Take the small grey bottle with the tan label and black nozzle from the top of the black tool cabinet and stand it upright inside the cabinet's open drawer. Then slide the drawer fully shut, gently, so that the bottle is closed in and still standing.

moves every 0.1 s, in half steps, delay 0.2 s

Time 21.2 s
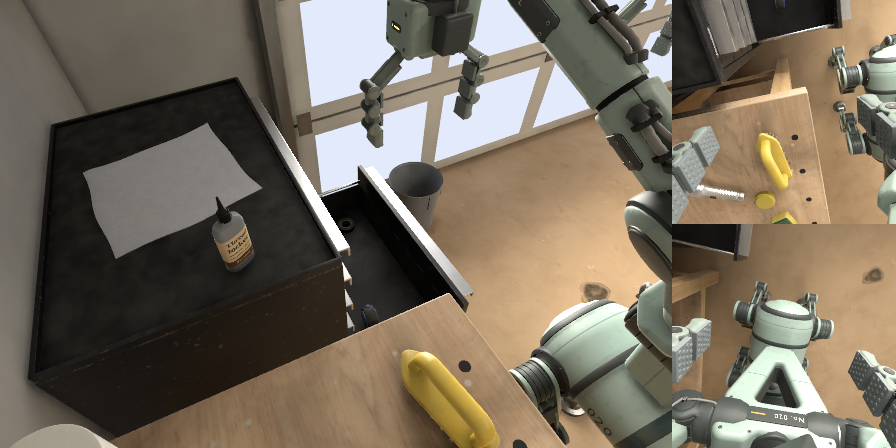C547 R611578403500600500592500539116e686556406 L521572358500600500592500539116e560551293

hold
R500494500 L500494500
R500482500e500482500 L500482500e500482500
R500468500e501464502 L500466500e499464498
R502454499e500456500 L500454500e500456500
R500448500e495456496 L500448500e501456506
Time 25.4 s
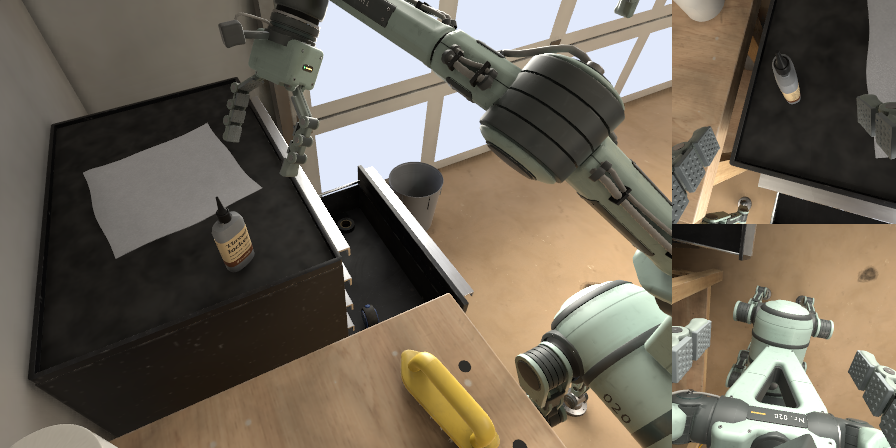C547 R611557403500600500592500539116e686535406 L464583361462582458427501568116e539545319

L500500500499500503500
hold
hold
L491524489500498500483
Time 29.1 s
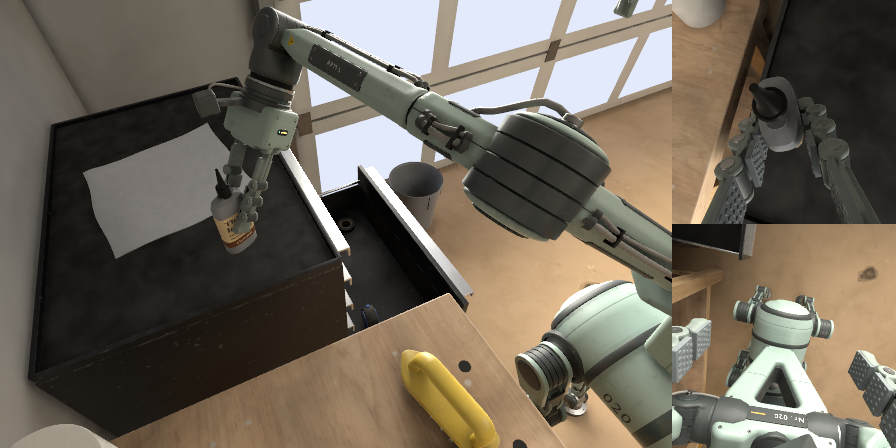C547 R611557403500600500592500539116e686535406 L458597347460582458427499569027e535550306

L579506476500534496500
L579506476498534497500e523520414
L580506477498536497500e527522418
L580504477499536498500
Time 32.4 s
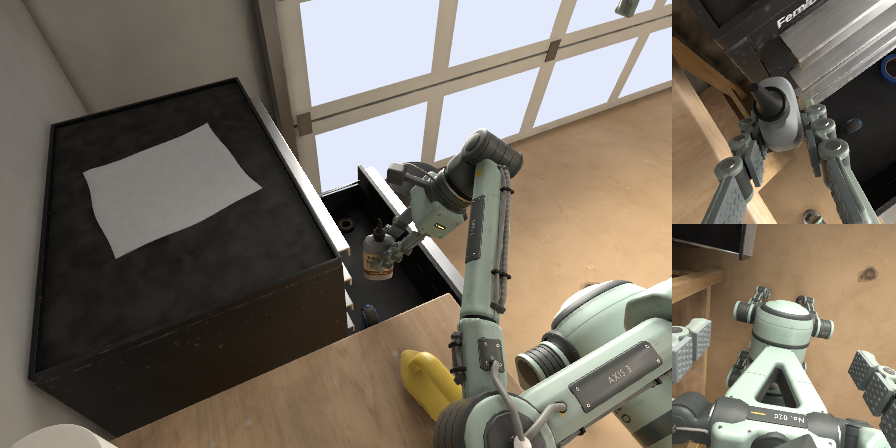C547 R611556403500600500592500539116e686535406 L510633356443582502503500600027e525599274

Re500498500 L531548577500506500500e479508581
L533542581503506501500e481500584
L533540578502506499500e485494584
Re501502497 L536536574502508499500e492484580
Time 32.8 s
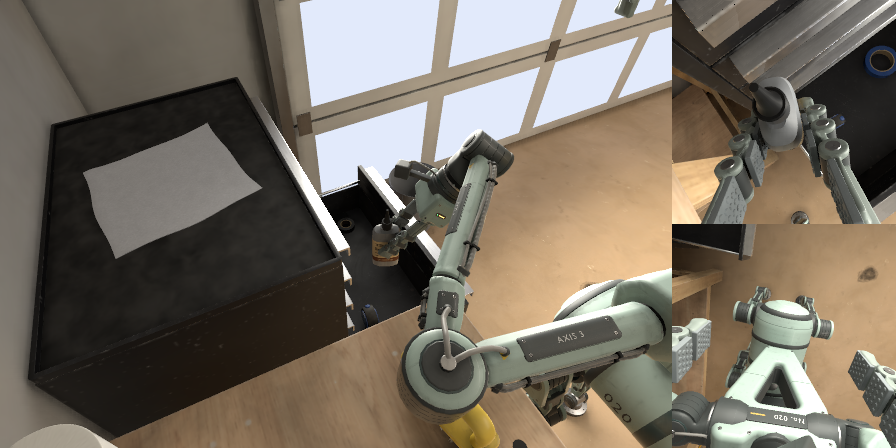C547 R611557403500600500592500539116e687534406 L516645373443582503506501600027e519604293

L534530571500508500500e498474578
L530524566502506499500e502472573
Re499502503 L526518562502506499500e506466564
L520512553502506499500e509462558
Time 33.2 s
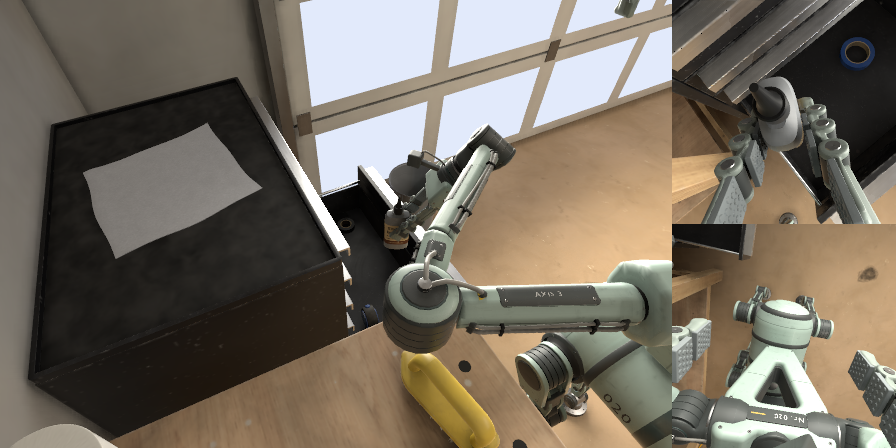C547 R611557403500600500592500539116e687534405 L523653390443582505510501599027e517601312

L515506547502506499500e510460543
L508502540502506499500e511462533
L503498531e510472529
L498494524500502500500e509474523
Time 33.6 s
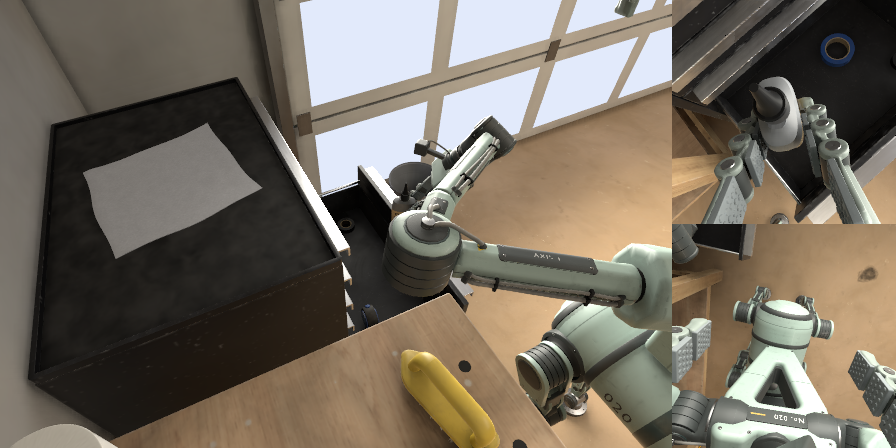C547 R611556403500600500592500539116e687534406 L528656402443582508514500599027e519593326

L499494517e507480515
L499496510500502500500e504488507
L500498504e501494502
Le500498500
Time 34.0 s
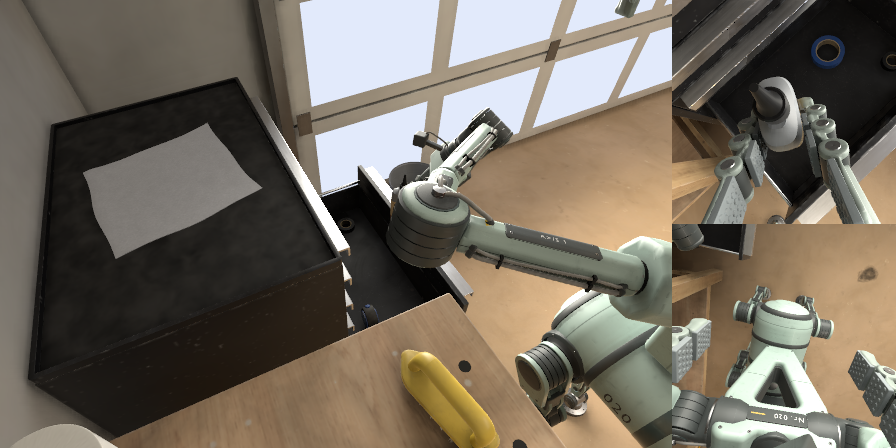C547 R611557403500600500592500539116e686535406 L527655408443582509516500599027e520587331

hold
hold
L496526516500506500500
L493556535500512500500
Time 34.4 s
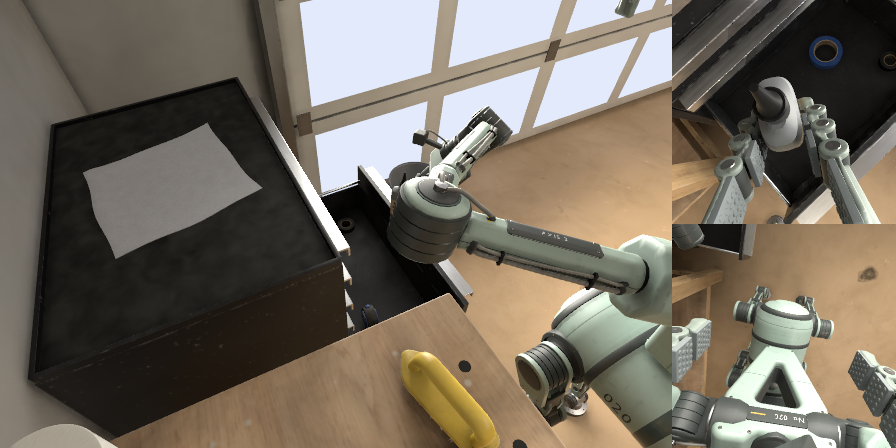C547 R611557403500600500592500539116e687535406 L528655409443582509517500599027e521586331

L491578547500518500500
L492588556502522499500e508532540
L491594559502524499500e509532539
L491594559503524501500e511538542
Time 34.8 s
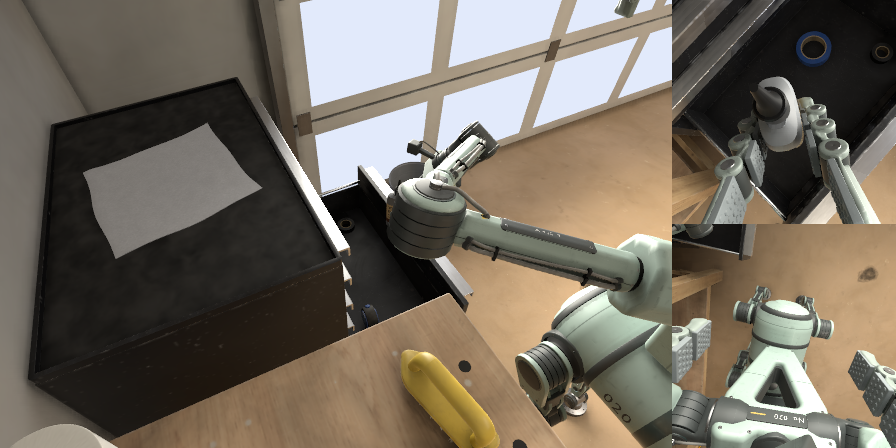C547 R611557403500600500592500539116e687535406 L526668417445582514526501597027e521590336

L491594559502524499500e512540539
L491594559502524499500e515540540
Re500500500 L490598557500522500500e518550541
L489596556503522501500e521554543
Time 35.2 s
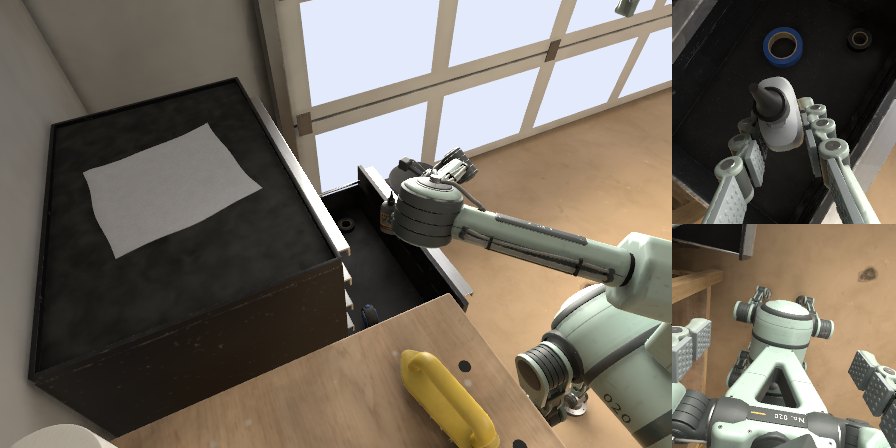C547 R611557403500600500592500539116e686536405 L523692431449582525544500590027e525601348

L485598549503520501500e524552539
L483602541502518499500e525560534
L479602534502514499500e528564530
L476604526501512502500e532568525
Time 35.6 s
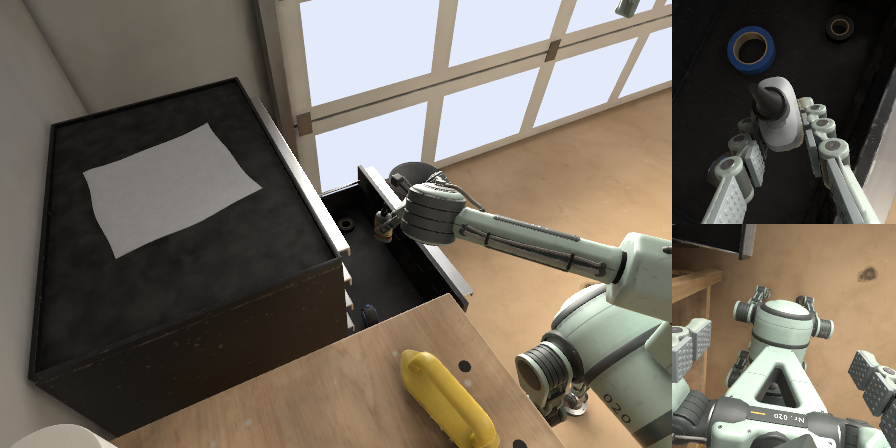C547 R611556403500600500592500539116e686535406 L521711441452582531555501584027e529610355

L472604515501508502500e535570523
L468606505502504499500e539574521
L466604502e545578517
L467598499e554582516
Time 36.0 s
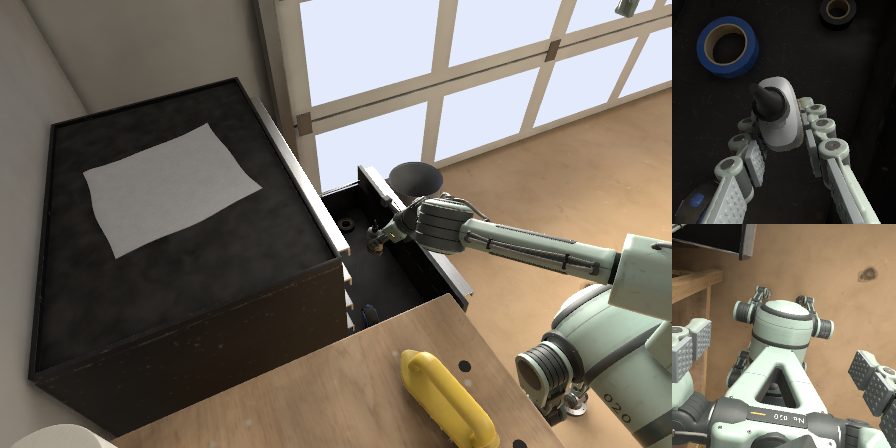C547 R611557403500600500592500539116e687535406 L515734446454582534560500580027e536624362

L476578498
L486558499
L493540500
L497528499
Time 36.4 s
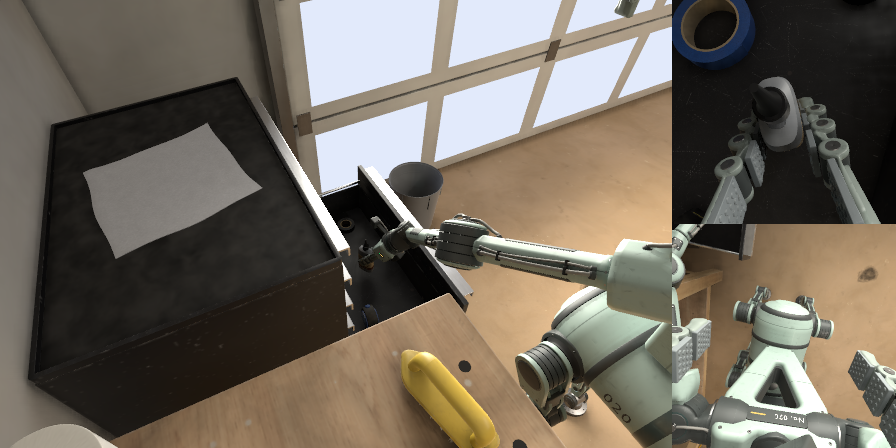C547 R611557403500600500592500539116e687535406 L508754446455582535561500579027e547642366

L500514500
hold
hold
L500502500500500500539
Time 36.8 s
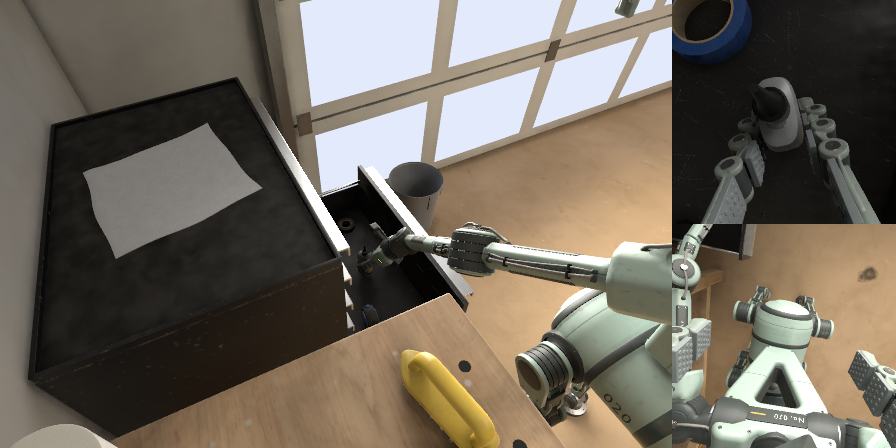C547 R611556403500600500592500539116e687535406 L508759446455582535561500579027e554649366

hold
hold
hold
hold
hold
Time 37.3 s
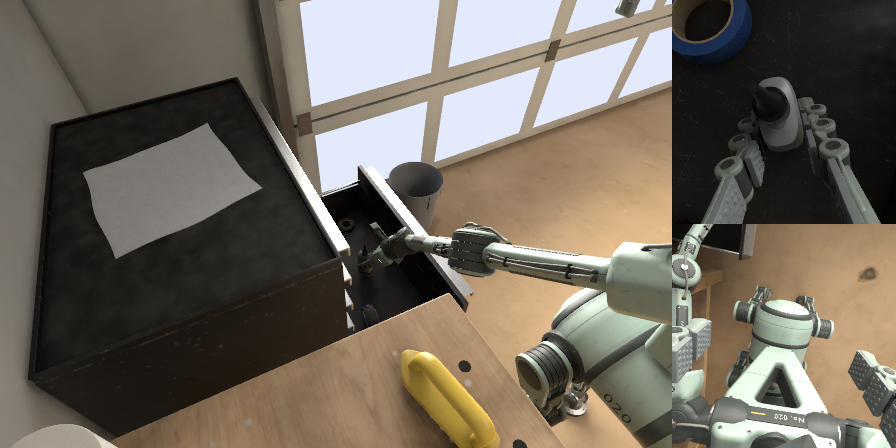C547 R611557403500600500592500539116e687535406 L508759446455582535561500579029e555649367

hold
hold
L500494500
L498468501
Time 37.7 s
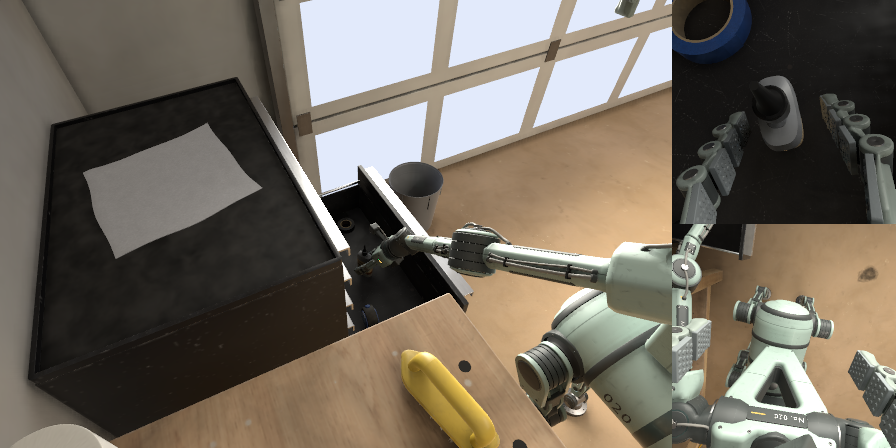C547 R611557403500600500592500539116e687535406 L508759446455582535561500579066e555649367

L497438499
L500410500
L507396503498500501503
L522392510498498501500
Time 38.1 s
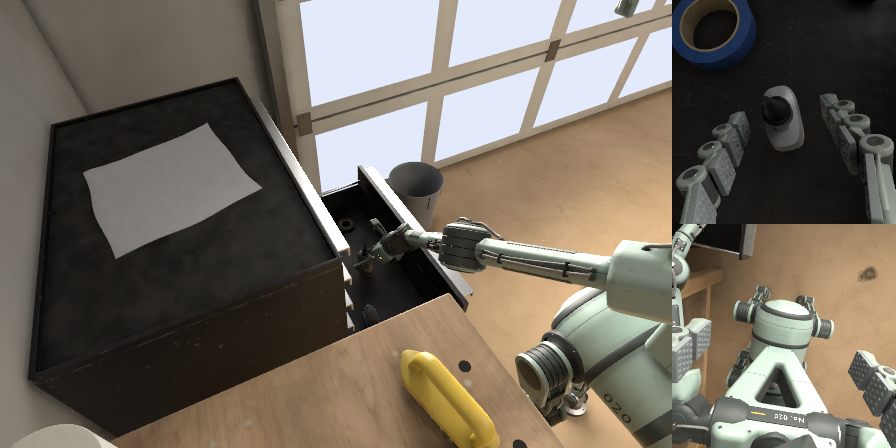C547 R611557403500600500592500539116e686535406 L508752446454582535561500579066e547642365

L544400515498496501494
L562412521498494504500
L576424524496492505482
L588438529494490506500e526470543
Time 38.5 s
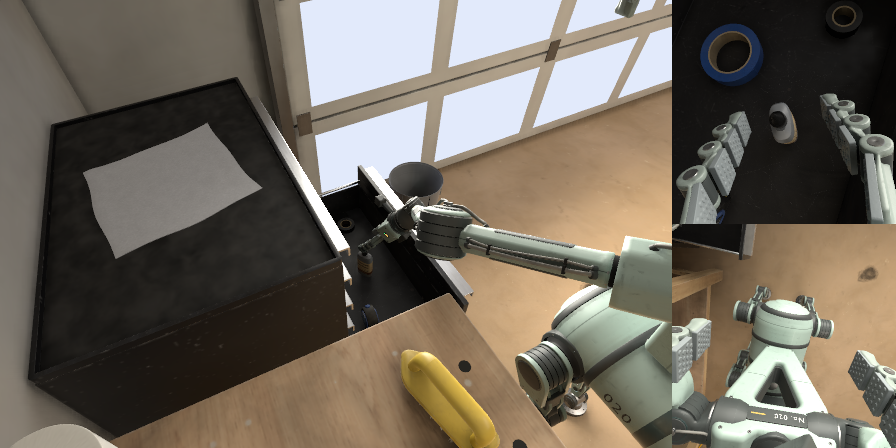C547 R611557403500600500592500539116e686535406 L513729448453581534560501580066e536626361

L596450531495488508463e542478558
L600466530495486510500e558494565
L603482531495486510468e575508569
L606500532493484511500e594524570
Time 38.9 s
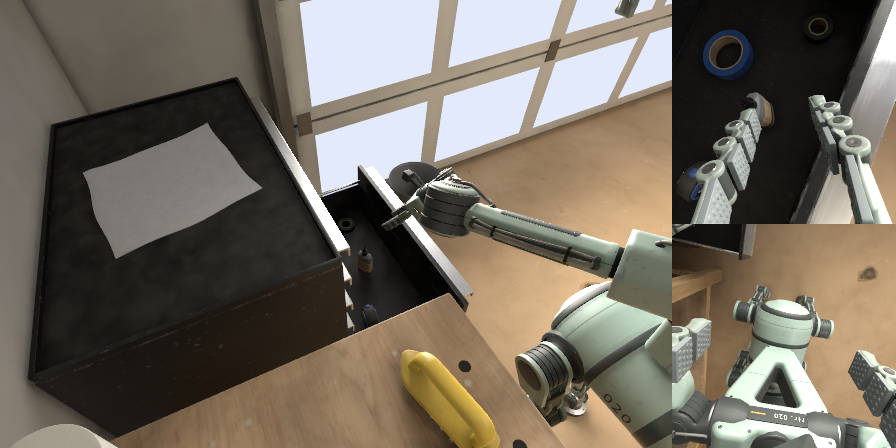C547 R611557403500600500592500539116e686535406 L531715453447580528554506584040e540619369

L599520529493484511479e604540563
L575552520495486510500e606558548
L545572513495488508500e599566529
L522568505498492504500
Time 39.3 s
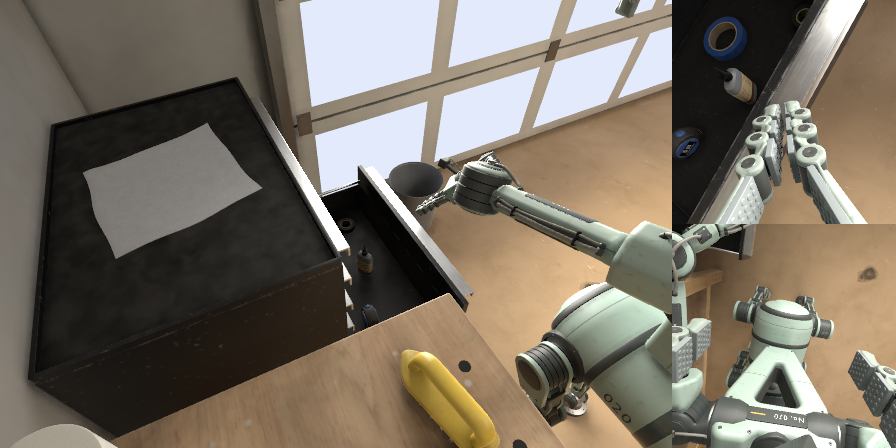C547 R611557403500600500592500539116e686535406 L554715460438576517543514589000e560624384

L505548501499498503500
L498524501
hold
hold
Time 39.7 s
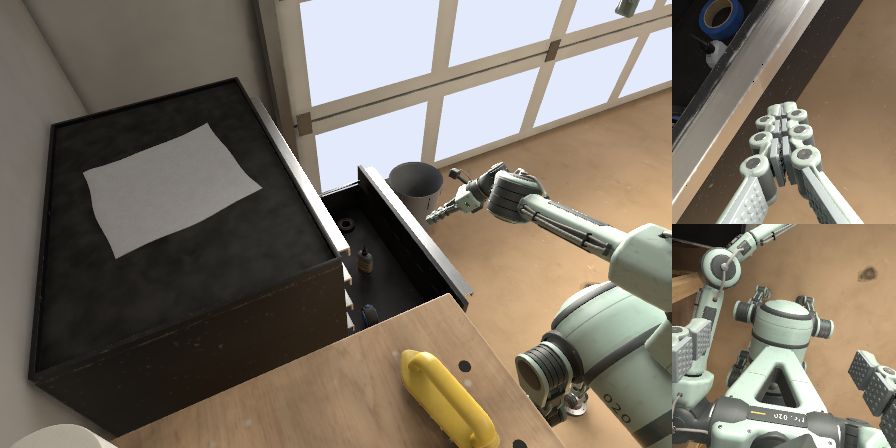C547 R611557403500600500592500539116e686535406 L560728462433574511536519592000e577636388

hold
hold
L500502500
L493502497
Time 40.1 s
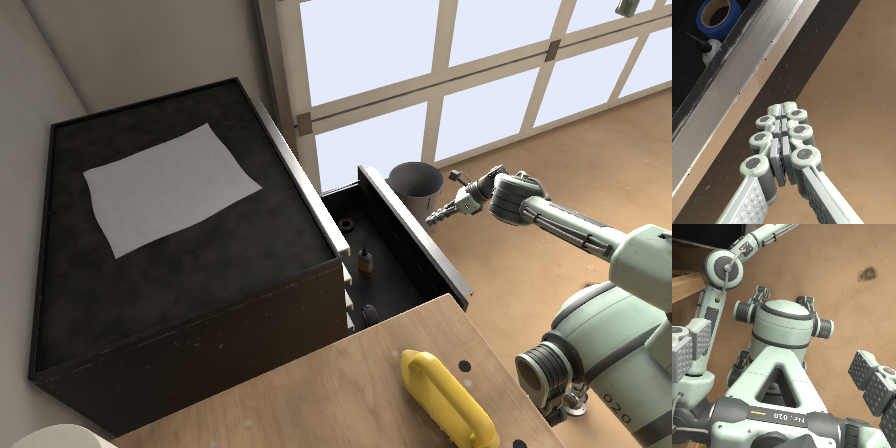C547 R611557403500600500592500539116e686535406 L560729462434574511536519591000e578637387

L481500493
L473500491
L472500489500498500500
L469500488
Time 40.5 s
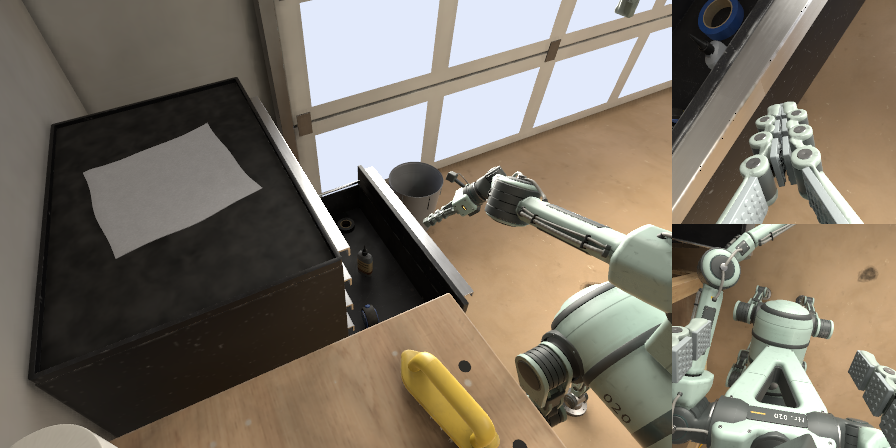C547 R611557403500600500592500539116e686535406 L557729461434574511536519591000e576637387

L466500486500498500500
L451500481500496500500
L435500474500494500500e460488484
L426500470500494500500e456486485
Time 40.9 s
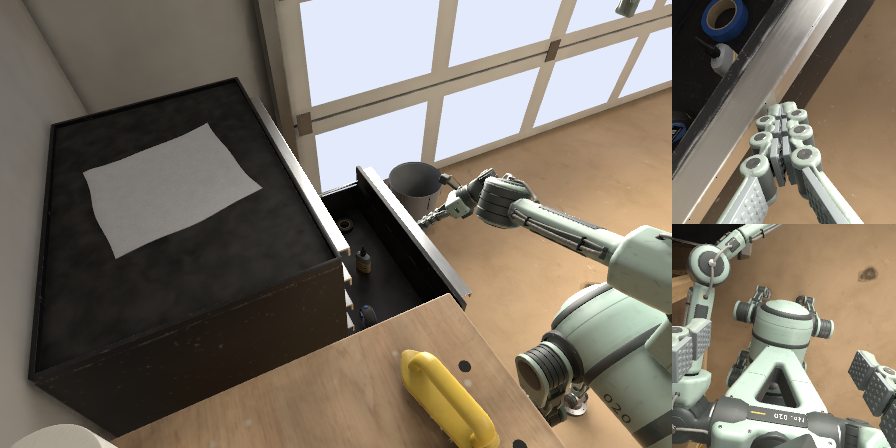C547 R611557403500600500592500539116e686535406 L552729458434574511536518592000e570636385

L425500468500492500500
L423500469498492501500
L423500469498494501500
L423500469500494500500
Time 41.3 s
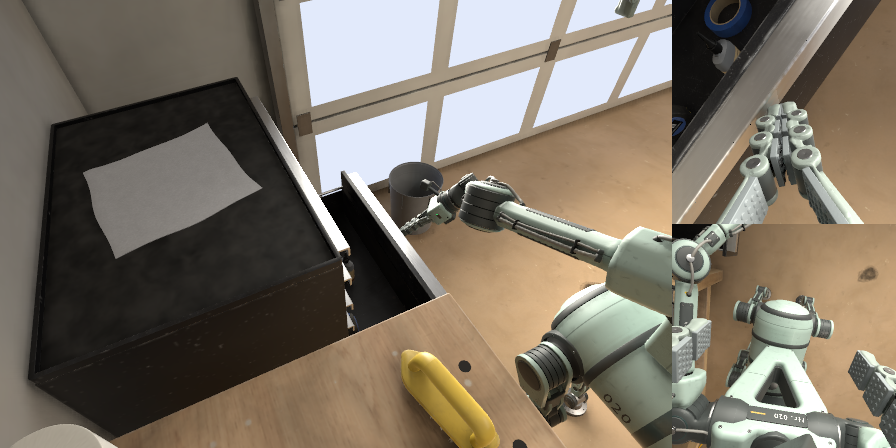C547 R611557403500600500592500539116e686535406 L537729452434575508532518593000e561634381

L424500471499492498500e469492479
L423500469499492498500e470492478
L423498469500494500500e468494475
L423498469500494500500e471496480
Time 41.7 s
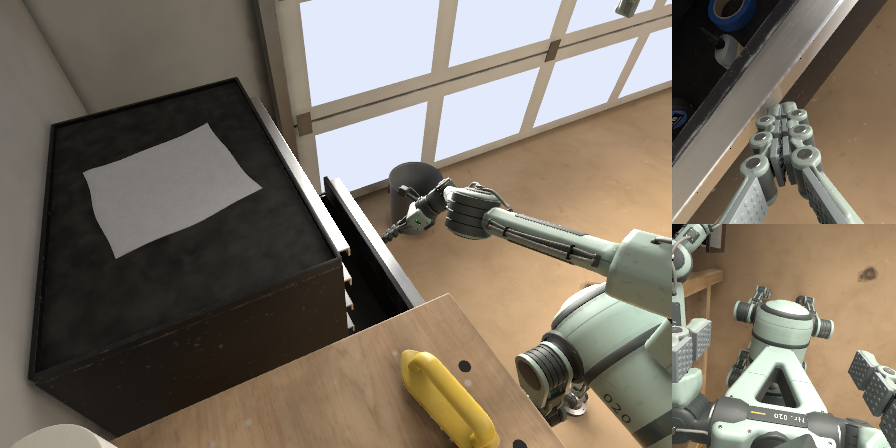C547 R611556403500600500592500539116e686535406 L522729446435576505528518594000e553632376

L425498468500492500500
L425498468
L423498469499494503500
L423498469498492501500
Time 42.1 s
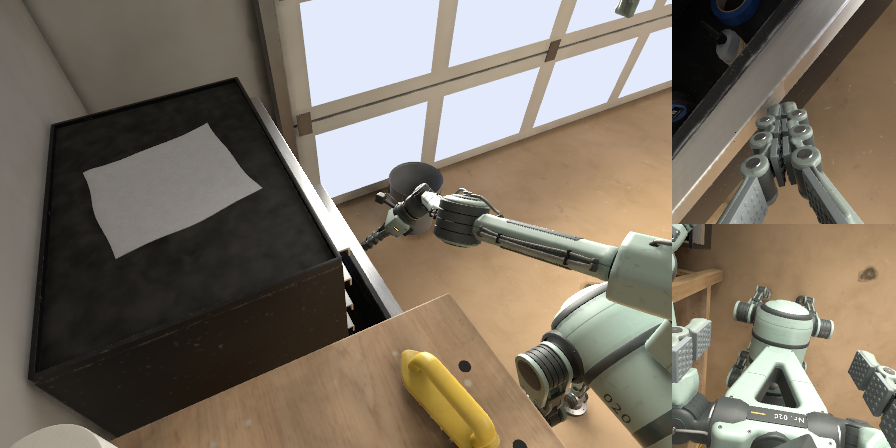C547 R611557403500600500592500539116e686535406 L507729440436577502524517596000e547631371

L427498472500492500500
L434498472
L441498475e488500488
L450500479498498501500e497500495
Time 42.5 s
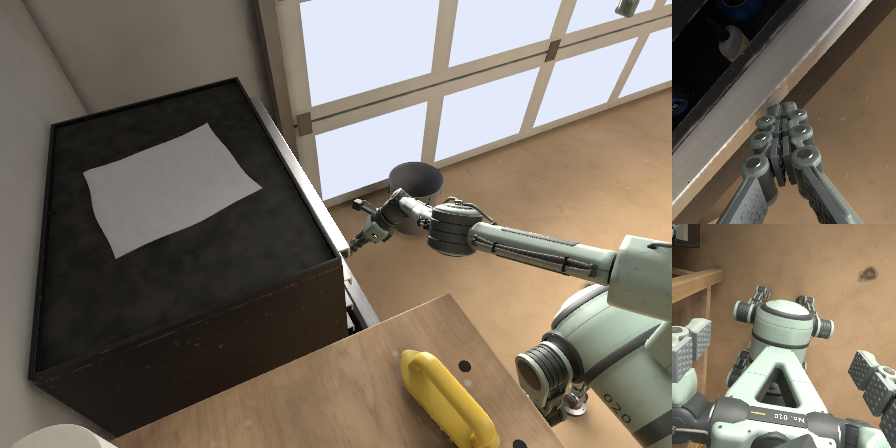C547 R611557403500600500592500539116e686535406 L491729434436577499520517597000e543632366

L459498483
L468498486
L477500488
L480500491
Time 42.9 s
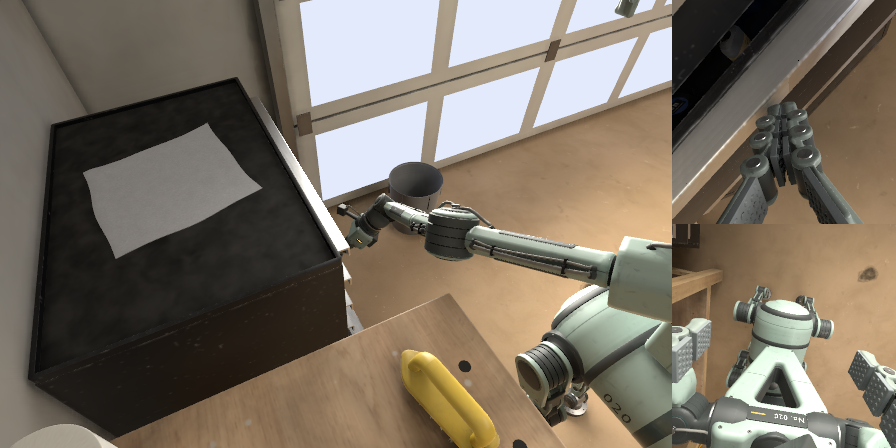C547 R611557403500600500592500539116e686535406 L482729430436577499519518597000e541633364

L480500491
L480500491
L480500491
L481500493
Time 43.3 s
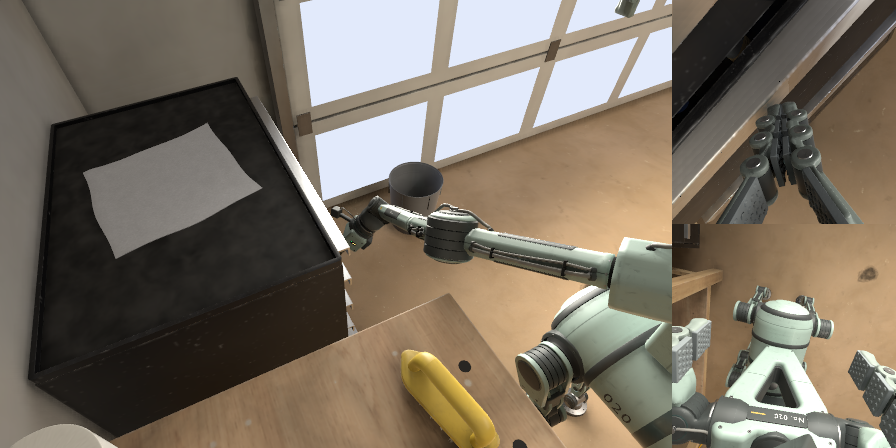C547 R611557403500600500592500539116e686535406 L478729428436577499519518597000e541633363

L484500493
L491500496
hold
hold
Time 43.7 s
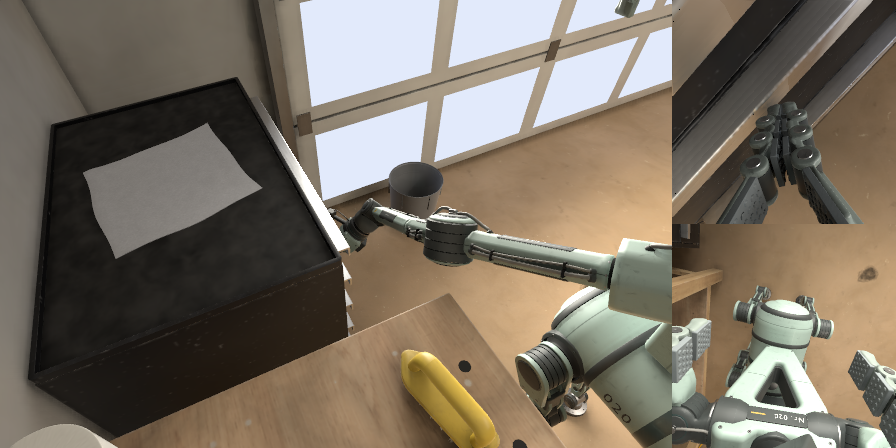C547 R611557403500600500592500539116e686535406 L474729426436577498519518597000e541634363

L520494509
L544486518501500502540
L566480528500500500540
L575478532500500500540e503474517
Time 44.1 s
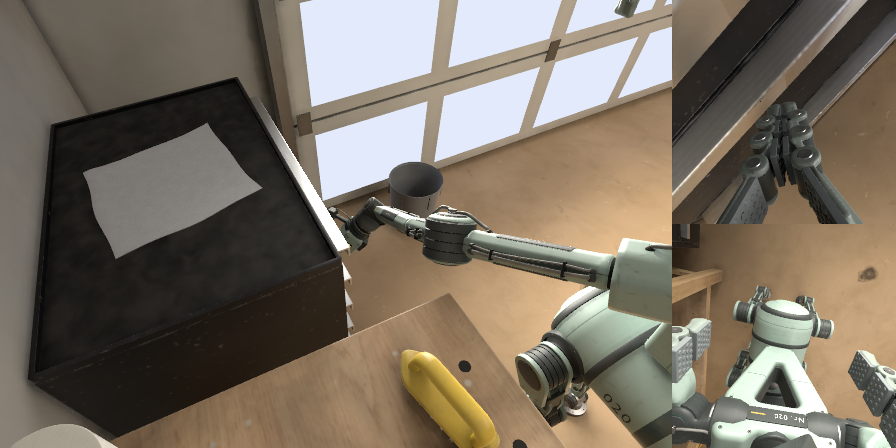C547 R611557403500600500592500539116e686535406 L477728428436577499519518597000e540633362

L576478533500500500540e508476525
L567480530500498500540
L551486523499500498540
L534490514499500498540
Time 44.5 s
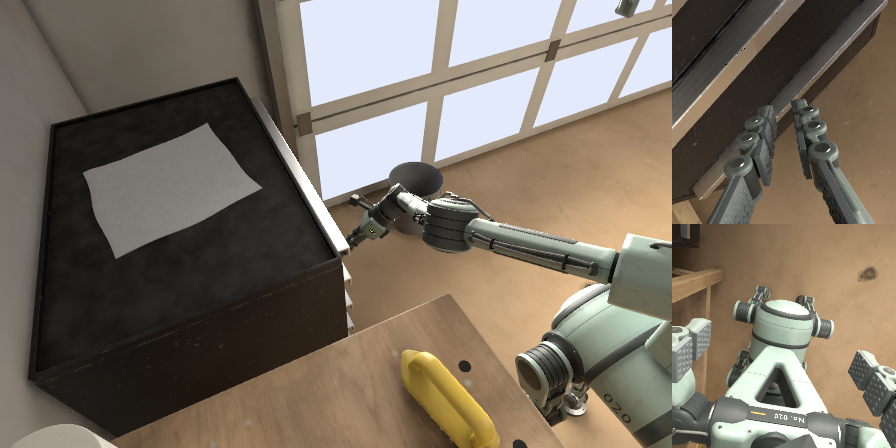C547 R611557403500600500592500539116e686535406 L493723434435576499519517597023e540628365

L518496506500500500540
L507500503500500500540
L498500501500500500540
L500500500500500500529
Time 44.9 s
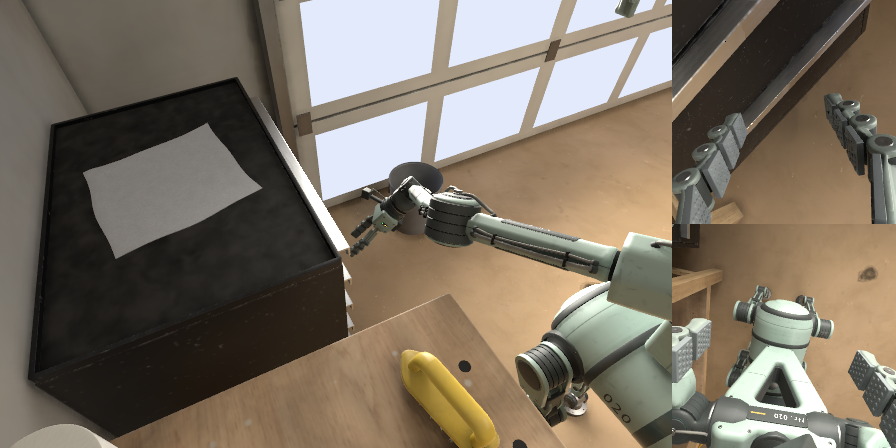C547 R611557403500600500592500539116e686535406 L499721437436576499519517597080e541627367

hold
hold
hold
hold
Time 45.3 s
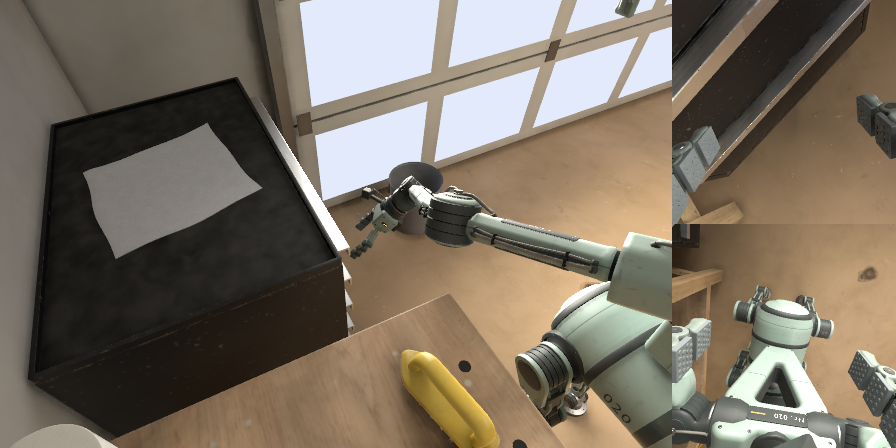C547 R611557403500600500592500539116e686535406 L499721437436576499519518597115e541627367

hold
hold
hold
hold
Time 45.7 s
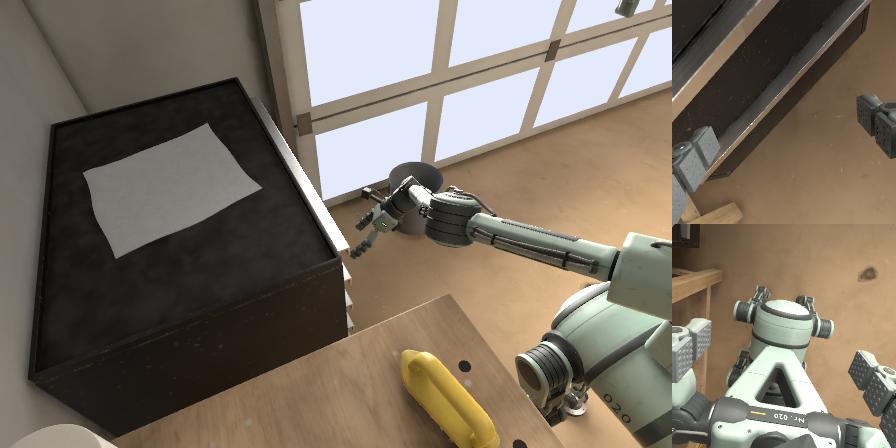C547 R611557403500600500592500539116e686535406 L499721437436576499519518597115e541627367

hold
hold
hold
hold
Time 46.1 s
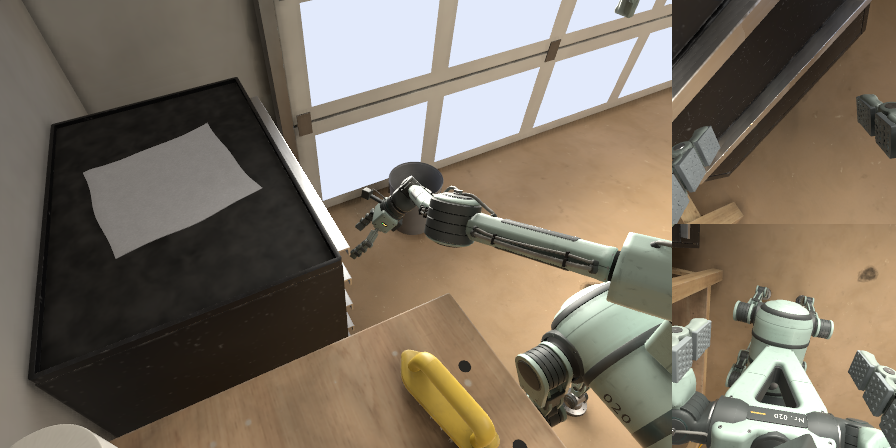C547 R611557403500600500592500539116e686535406 L499721437436576499519518597115e541627367

done
